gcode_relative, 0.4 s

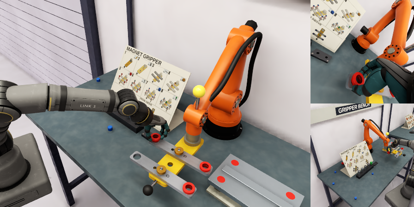R 544 -215 170, -1 -1 -100, 99 -11 -1, 29, tips 12 17 105, 18 60 106, 4 58 105. Base. Camera 199 -741 782, 44 67 -60, 84 -53 1

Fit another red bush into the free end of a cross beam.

G91 G1 X0.6 Y-0.4 Z-3.8 A0.0 B0.0 C0.0 S13.7
